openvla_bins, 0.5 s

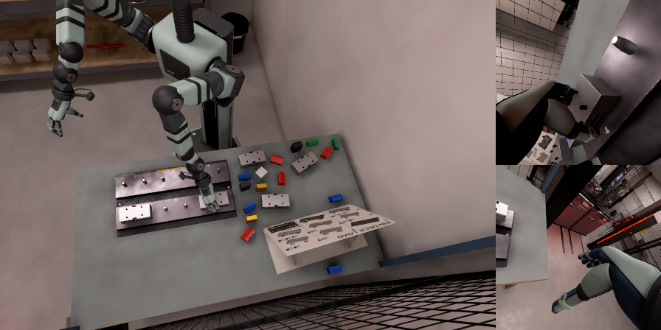R -646 -148 1058, -8 41 91, -56 73 -38, 81, tips 13 -10 103, 18 89 104, 3 90 105, -11 90 102. L -146 150 1226, 26 33 91, -20 -90 38, 62, tips 12 -2 104, 18 -77 106, 4 -77 106, -10 -77 102. Base. Camera 2129, 8 -41 -91

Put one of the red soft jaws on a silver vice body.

128 128 128 128 128 128 255 128 128 128 128 128 128 128 128 128 128 128 128 128 128 127 128 128 128 214 128 126 129 128 129 127 128 128 128 128 128 128 128 128 128
